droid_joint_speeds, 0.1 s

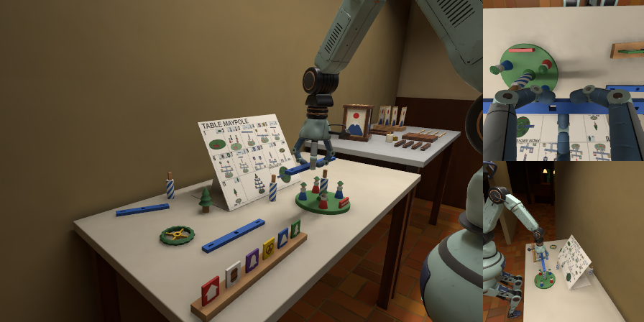R joints 20 20 115 6 36 -84, 392 -150 149, 1 0 -100, 51 86 1, 27, tips 0 -22 131, 18 9 131, -20 11 132. Torso joints 224. Base. Camera -11 609 393, 65 -72 -26, -74 -68 2

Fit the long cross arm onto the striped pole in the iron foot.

[0.44, 0.21, -0.31, 0.10, 0.14, -0.51, 0.91, 0.000, 0.000, 0.000, 0.000, 0.000, 0.000, 0.000, 0.000, 0.000, 0.000, 0.000, 0.000, 0.00]
